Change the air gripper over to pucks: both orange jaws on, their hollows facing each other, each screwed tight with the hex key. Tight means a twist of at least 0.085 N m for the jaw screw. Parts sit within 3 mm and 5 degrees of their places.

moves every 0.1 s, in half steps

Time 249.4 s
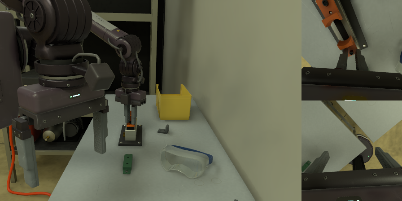C517 R472556336500600501439500421110e398463314 L483597480500600500590500457017e421489496

L498498500500440500500
L498498500500440500500
L496498500500448500500
L498498500500472500500
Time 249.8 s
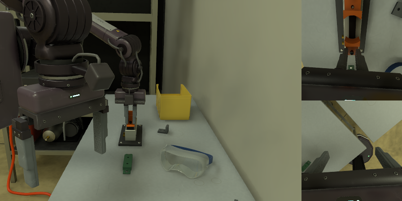C517 R472556336500600501439500421110e398463314 L483597480500600500600500500017e420491497

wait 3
L496498500
hold
hold
L498498500500500500497
hold
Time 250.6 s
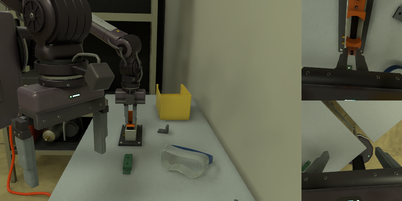C517 R471556336500600501439500421110e398463314 L483597480500600500600500503017e420491497

hold
hold
L496498498500500498497
hold
